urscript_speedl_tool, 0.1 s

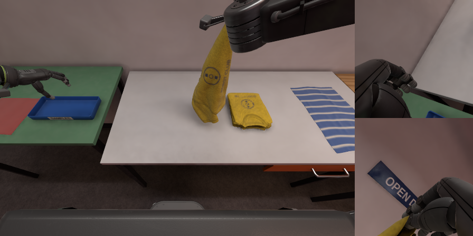R 168 122 458, 25 58 77, 18 -81 56, 0, tips 13 39 105, 19 46 107, 3 43 105, -11 38 103, -24 39 92. L -454 373 397, 12 98 16, -57 20 -80, 59, tips 13 -4 105, 18 -75 106, 3 -76 105, -10 -76 102, -24 -78 90. Base. Head 0 54. Camera 1453, 0 81 58, 100 0 0

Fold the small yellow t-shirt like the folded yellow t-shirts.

speedl(in_tool([0.026, 0.082, 0.118, 0.00, -0.11, 0.07]), a=5) # right
rq_move(255) # right
set_thumb([0.000, 0.000, 0.000]) # right
set_index([0.000, 0.000, 0.000]) # right
set_middle([0.000, 0.000, 0.000]) # right
set_ring([0.000, 0.000, 0.000]) # right
set_little([0.000, 0.000, 0.000]) # right
speedl(in_tool([0.002, 0.003, -0.001, 0.00, 0.00, 0.00]), a=5) # left
rq_move(67) # left
set_thumb([0.000, 0.000, 0.000]) # left
set_index([0.000, 0.000, 0.000]) # left
set_middle([0.000, 0.000, 0.000]) # left
set_ring([0.000, 0.000, 0.000]) # left
set_little([0.000, 0.000, 0.000]) # left
set_base([0.000, 0.000, 0.00])
set_head([0.00, 0.00])
